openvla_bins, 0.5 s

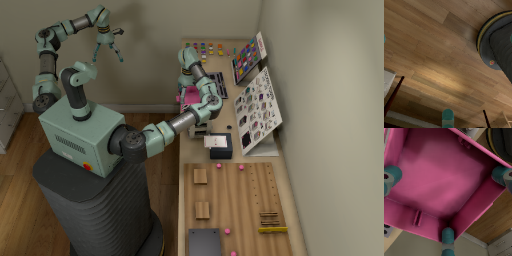R -21 -165 1708, -1 68 73, -99 9 -10, 110, tips 0 -64 146, 54 31 148, -54 31 148. L -448 -392 1812, -2 68 74, 88 37 -31, 142, tips 0 82 147, 71 -41 147, -71 -41 147. Base. Camera 1391, 2 -67 -74

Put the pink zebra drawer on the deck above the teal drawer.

129 128 128 128 128 129 255 128 129 128 128 128 128 128 128 128 128 128 128 128 128 128 255 128 128 128 128 128 128 128 128 128 128 128 128
